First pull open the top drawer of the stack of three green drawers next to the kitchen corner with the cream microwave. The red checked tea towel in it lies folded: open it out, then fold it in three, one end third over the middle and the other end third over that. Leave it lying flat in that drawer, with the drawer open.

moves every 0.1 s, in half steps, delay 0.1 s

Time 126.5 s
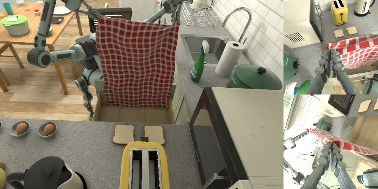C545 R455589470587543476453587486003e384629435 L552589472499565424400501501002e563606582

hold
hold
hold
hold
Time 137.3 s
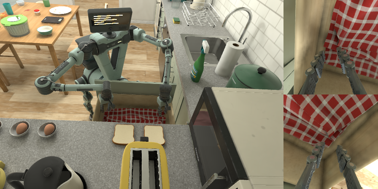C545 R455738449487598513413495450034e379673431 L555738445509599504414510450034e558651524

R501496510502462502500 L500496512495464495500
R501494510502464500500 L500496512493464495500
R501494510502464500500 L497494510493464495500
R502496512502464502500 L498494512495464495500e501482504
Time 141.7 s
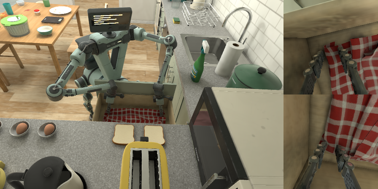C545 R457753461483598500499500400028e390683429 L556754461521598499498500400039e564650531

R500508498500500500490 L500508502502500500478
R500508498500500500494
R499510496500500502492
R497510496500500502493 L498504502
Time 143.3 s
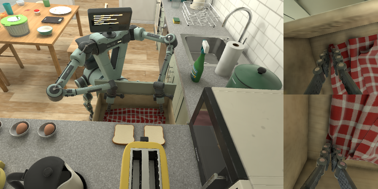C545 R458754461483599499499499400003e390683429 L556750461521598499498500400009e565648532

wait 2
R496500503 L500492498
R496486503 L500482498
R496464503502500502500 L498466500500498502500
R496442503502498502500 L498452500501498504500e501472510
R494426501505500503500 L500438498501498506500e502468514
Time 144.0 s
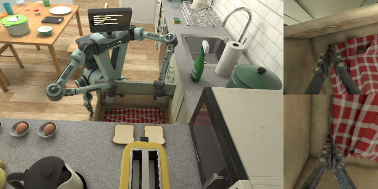C545 R457750461483598500499500400002e389682429 L556746461520598500499500400009e565646534

R492418499507500505500 L499426496501500508500e503466518
R491410495507500503500 L501416492500500512500e505470520
R488404488506502501500 L502410484498500514500e505474520
R486406476503502493500 L500412472494500517500e502480512
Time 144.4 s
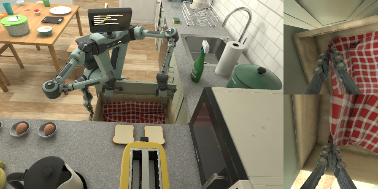C545 R456732461482598504499504400002e388675428 L556730460514599500499500400009e566639538

R485416466502500488500 L501418465492500517500e499484506
R487436467502500488500 L502436469494500513500
R490458475501500490500 L501460478493500507500
R494480487 L502482488496500503500
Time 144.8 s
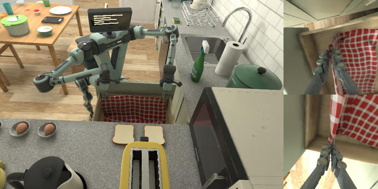C545 R453714455490599506499506400002e378667431 L555712454502600495499495400009e566635540

hold
L504502497500500500500
hold
hold
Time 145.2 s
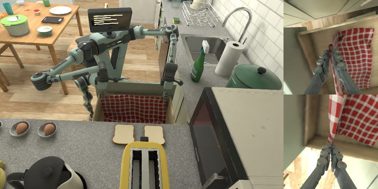C545 R453711453492600506499505400002e375665433 L555710452500600494499494400009e566635539

hold
hold
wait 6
R497504482492500501500 L503510479495500497500
R497510462484500500500 L502518457491500495500
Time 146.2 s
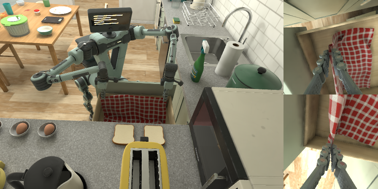C545 R453711453492600506499505400002e375665433 L555710452499600494499494400009e566635539

R496522444480500501500 L501530437487500494500
R495534434478500503500 L499542425485500492500
R496550428480500505500 L499556421483500492500e476534457
R495562424484500504500 L497564424482498490500e474538457
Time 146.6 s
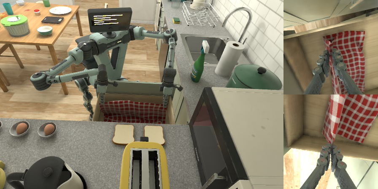C545 R452717440491599490499490400002e374667433 L554717438503599484498484401009e561642529

R495564426488498504500 L498566428482498490500e472540458
R494564428490498503500 L498566430483500492500
R495564434495500505500 L499564437485500494500
R495562440499500506500 L500564443487500494500
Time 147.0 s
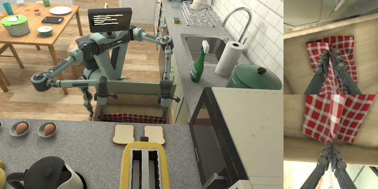C545 R451731424489598484500483401002e374670434 L553731422508596473498473404009e554653520

R496560444499500506500e515508492 L498562446487500494500
R495558448499502506500 L498560448487500494500
R496552458501502506500 L500554460489500494500
R496548472501500506500 L500546474491500495500
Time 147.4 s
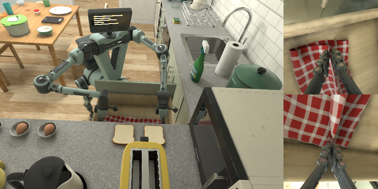C545 R451742414485598484500484401002e377671432 L553742412510594466497467406009e548661514

R498538484 L502536484493500495500
R499526490499500504500 L503526492493500497500e493510495
R497514494 L501516496
hold
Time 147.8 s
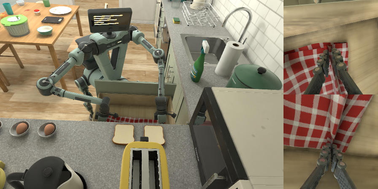C545 R451750410482597485500485401002e380674431 L553750408513591462496462408009e545667512

hold
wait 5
R498502500500500502528 L502500500500498500521
hold
R498500498 L502500500500500498500
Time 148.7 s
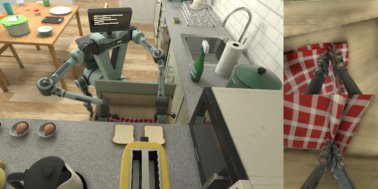C545 R451751409481597485500484401002e380674431 L552751408513591461497461408010e545667512

R497498496498500502500 L502498498
R499496496 L499496496498500498500
R501496496496498503500 L497496494
R500496488492498503500 L498494486496500499500
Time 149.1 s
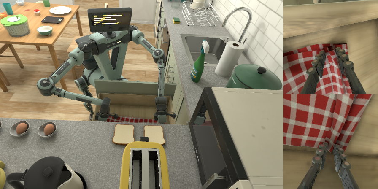C545 R451750409480597484500484401025e380674431 L553750407514591460496460408030e545667512

R501496478490500501500 L497494476492500497500
R500496470486500500500 L498494470490500497500
R501494467484498500500 L501494467490500497500
R500490470484498502500 L499490468489500495500
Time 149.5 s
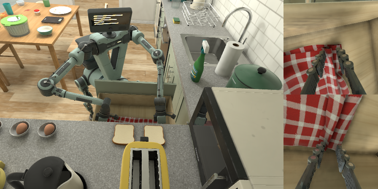C545 R451749403479595475501475403030e381674430 L553748402515588455496455411030e541669510

R500484474486498502500 L498484472490500497500
R502468484488498500500 L499468480492500499500
R501450494490500499500 L501452492494500501500
R502442512497500496500 L502440514498500502500
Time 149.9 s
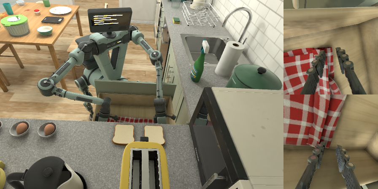C545 R451745399479592466503466406030e381674430 L552745397517585450495450414030e540668509

R507440531505500493500e491490505 L503440536505502505500e545438530
R507438549511500490500e485480506 L503440560511502506500
R507442564517500490500e481478507 L501442579515502508500
R510440569520498487500 L502442585516502510500
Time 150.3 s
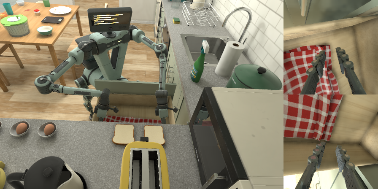C545 R452732405483593468501468405030e378670432 L553732404514586452496452412030e549656515

R512442567520500487500 L504444582516500510500
R508456553517500491500 L502458566513500508500
R505470538511500494500 L501470546511502506500
R503486520508500497500 L500486526
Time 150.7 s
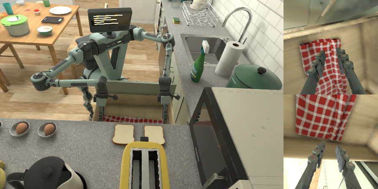C545 R454720419492598481500481402030e374666433 L553720420508591460498460408030e559644527

L499496510504500501500
R500500500
hold
R500502498500500500482
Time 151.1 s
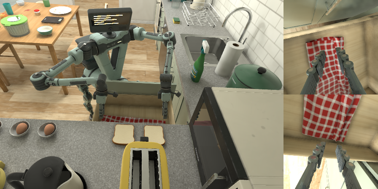C545 R454718421494598484500484401030e374666434 L553718424507593463498463407030e561643529

R501518494502500500500
R501538490506500501500
R502560484508500503500
R503574477510502501500
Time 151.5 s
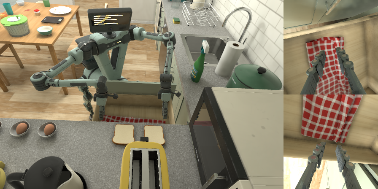C545 R454722420493599486500486401030e374667433 L553718424507593463498463407030e561643529

R501582476512502500500
R501582476512500500500
R501578478510500501500
R501570482508500501500
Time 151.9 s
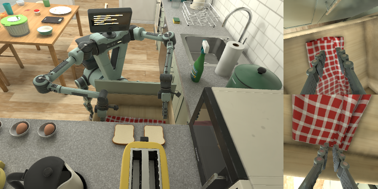C545 R455739415492600495499495400012e376671432 L553718424507593463498463407030e561643529

R500552488
R499534496502500500500
R498522500 L500500500
R500516500
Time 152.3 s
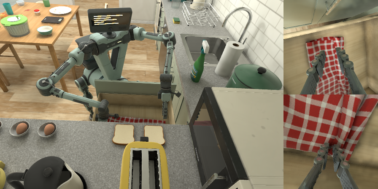C545 R455751412491600500499500400012e379675432 L553718424507593463498463407030e561643529

R502508500
hold
R500502500
hold
R500502500500500500511
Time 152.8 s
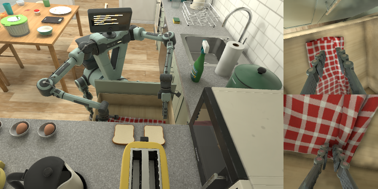C545 R455753412491600500499500400012e379675432 L553718424507593463498463407030e561643529

hold
R500504500500500500522
R499504494
R499502490500500500522
R500502488
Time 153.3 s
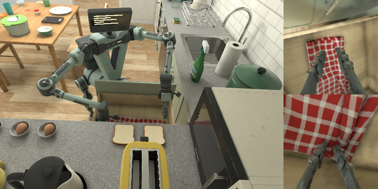C545 R455753412491600500499500400032e379675432 L553718424507593463498463407030e561643529

R500502488500500500515
R500502486
R500502486500500500517
R500502488
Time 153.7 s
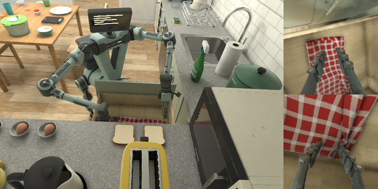C545 R455754409491600500499500400058e380676431 L553718424507593463498463407030e561643529

R500504488500500500516
R500504488
R498504486e506496497
R498504488e504494497
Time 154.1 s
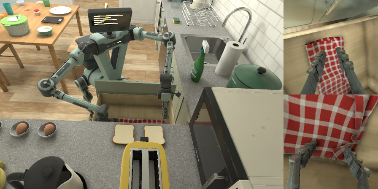C545 R455754406491600500499500400078e381676431 L553718424507593463498463407030e561643529

R500506488
hold
R499502496
R500490498
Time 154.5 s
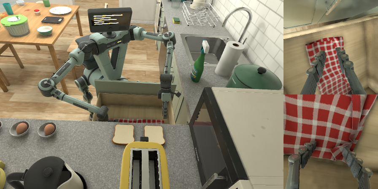C545 R455755404491600500499500400078e381675431 L553718424507593463498463407030e561643529

R500472498
R500452500
R498438502
R499438508
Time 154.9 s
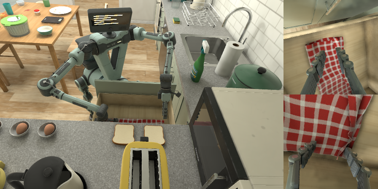C545 R455749404491600500499500400078e380674431 L553718424507593463498463407030e561643529

R502444514
R501458518
R501472518
R499488510
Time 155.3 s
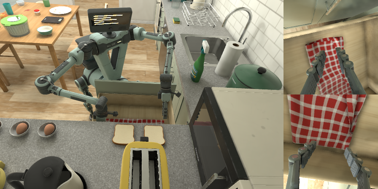C545 R455737407492600500499500400078e379671431 L553718424507593463498463407030e561643529

hold
hold
hold
R502502500498500498460 L499486510
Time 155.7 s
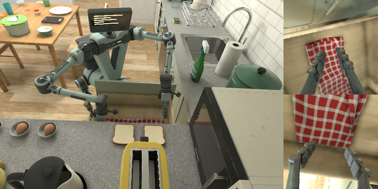C545 R455735408491600500499500400078e378670431 L553718424507593463498463407030e561643529

R506504497495500497460 L499466522500500502500e509472521
R511508492491498493460 L498442539503500504500e513456536
R518514487484498488460 L495426551503502504500
R522518485480500485460 L494416559503502504500
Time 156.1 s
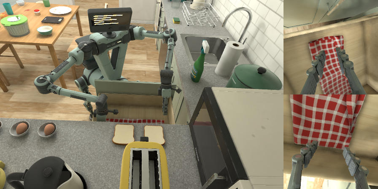C545 R456736407494600496499496400065e378670432 L553711429506593464498464407030e563637533

R522516485480500485460 L495418563505500505500
R516512488484498488500 L490426570503500506500
R511508492491498491500 L487438581499502504500e520458580
R508504497495500495500 L485448589496502503500
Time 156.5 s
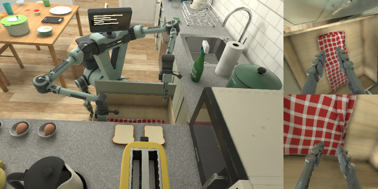C545 R461740404505598482499482402029e375671433 L551692445502593464499464407030e569626552

L483454593496500503500
R500500500 L483456595496500503500
L483458595498500502500
L481458594498502502500
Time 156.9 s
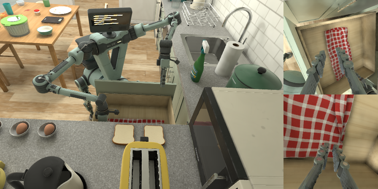C545 R461740403507598480498481402012e375671433 L547681465501592460499460408030e572622574

L482460587496502503500e503494591
L488470570498500502500
L491480548500500502500
L497492521
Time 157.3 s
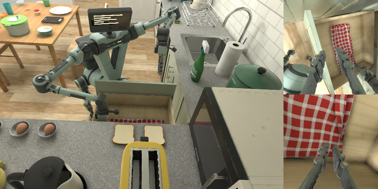C545 R461740404507598480498480402012e375671433 L544674482500590457499457410030e573621590

hold
L500500500
hold
R500502500500500500488
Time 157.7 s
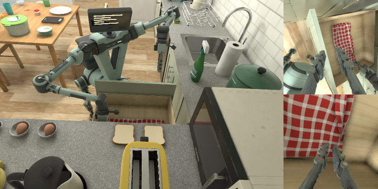C545 R461740404507598480498481402012e375671433 L544673484500591458499458409030e573621590

R500506498500500498500
R499514494499500496500
R501526490499500494500
R502536488497500492500
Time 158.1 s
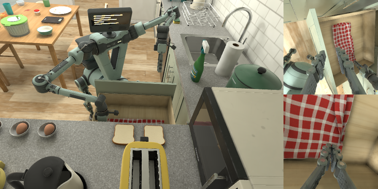C545 R461742403508598480498480402000e374671434 L544673484500591458499458409030e573621590

R508536487497500490500
R514530488499500490500
R527520492499498492500
R536510495
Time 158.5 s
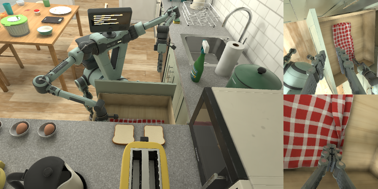C545 R464750400515597479497479402000e374672434 L544673484500591458499458409030e573621590

R540504498499500496500
R542502498
R542502500500500498500
R541500502500500498500
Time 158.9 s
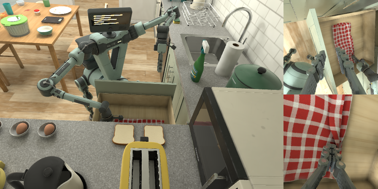C545 R473751399517596479497479402000e380676431 L544673484500591458499458409030e573621590

R541500502e531506488
R543500502500500498500
R543500502500500498500
R541500502
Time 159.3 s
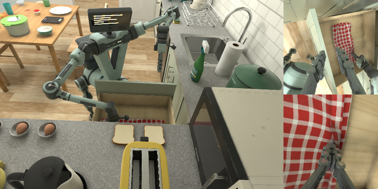C545 R483751400518596479496479402000e389679428 L544673484500591458499458409030e573621590

R541498502500500498500
R541498502
R541500502500500498500
R538500501
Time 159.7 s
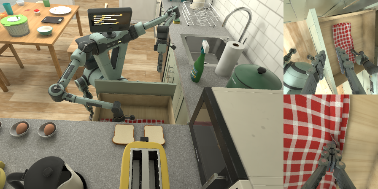C545 R491751400519596479496479402000e395681427 L544673484500591458499458409030e573621590

R529500502500498498500
R518500501
R510500501
hold
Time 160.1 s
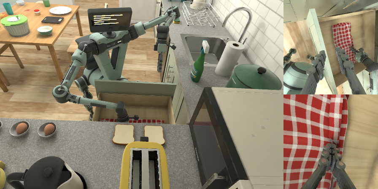C545 R497751401520596479497479402000e401682426 L544673484500591458499458409030e573621590

hold
hold
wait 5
R496506501500502502500
R494512501503502504500
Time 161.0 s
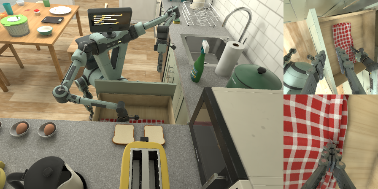C545 R497751401520596479496479402000e401682426 L544673484500591458499458409030e573621590

R494514503503500504500
R494512503503500504513
R496508501
R500504498500500500522
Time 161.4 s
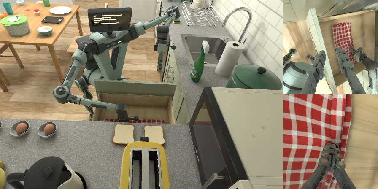C545 R495754401517597481497481402000e402683426 L544673484500591458499458409030e573621590

R501500496500500500500
R501498492500500500526
R500498488
R500498486500500500513
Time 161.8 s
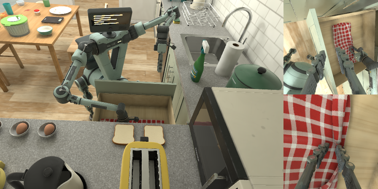C545 R496753400517597480497481402032e402683425 L544673484500591458499458409030e573621590

R500498486
R500498488
R500498488
R500500488
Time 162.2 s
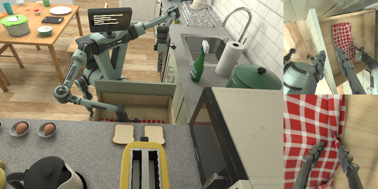C545 R495752397517597481497481402044e402682425 L544673484500591458499458409030e573621590

hold
R500500498
R500488500
R500472500
